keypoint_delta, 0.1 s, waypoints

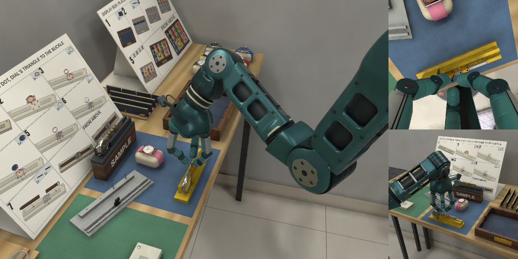R -5 592 633, 0 100 0, 96 0 30, 13, tips 0 -15 152, 13 7 152, -13 7 153. Base. Camera 665, 0 63 78, 100 0 0

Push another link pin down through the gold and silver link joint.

R500500500505500502495500499t500503500i497499500m504498499 B500500500
